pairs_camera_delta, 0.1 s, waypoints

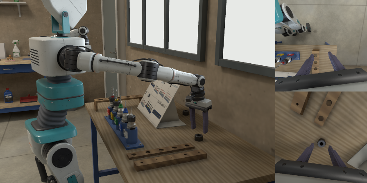R 318 191 1372, 12 94 32, -64 -18 75, 64. L -362 -159 1859, 1 97 24, -47 -21 86, 64. Base. Camera 580, -1 -97 -24

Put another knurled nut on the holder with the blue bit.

R: position x=+0 y=+24 z=+6 | L: position x=+0 y=-1 z=+0 rotation rx=+0.1 ry=+0.1 rz=+0.1 | base forward=+0 left=+0 turn_left=+0.0
